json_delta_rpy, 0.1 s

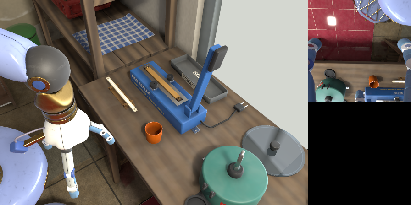R 355 -26 1031, 0 0 -100, 0 100 0, 142, tips 0 -82 147, 71 41 147, -71 41 147. Base. Camera 491 -374 1562, 7 68 -73, 100 -9 0

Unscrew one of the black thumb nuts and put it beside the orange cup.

{"base": {"forward": 12.8, "left": 8.1, "turn_left": 3.2}}
